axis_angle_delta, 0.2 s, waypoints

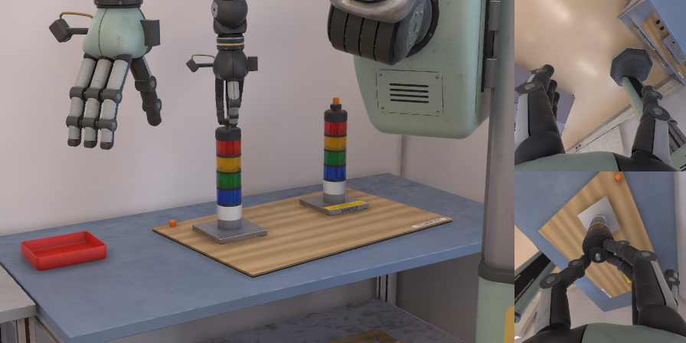R 545 -311 272, -1 0 -100, 52 -85 0, 21, tips 0 -23 145, 23 13 146, 0 16 147, -23 102 129. L 338 446 405, 0 0 -100, 0 -100 0, 126, tips 0 76 145, 23 -74 147, 0 -74 147, -23 -74 147. Base. Camera -246 1357 608, 39 -89 -24, -92 -40 0

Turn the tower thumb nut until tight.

right position: 0.0 0.1 0.0; gripper: 2.0; thumb: 0.0 0.1 0.0; index: 0.0 -0.1 0.0; middle: 0.0 -0.2 0.0; ring: 0.0 -0.1 0.0
left position: 0.0 0.0 0.0; rotation: 0.16 -0.99 0.03 0.1
base: 0.0 0.0 0.0
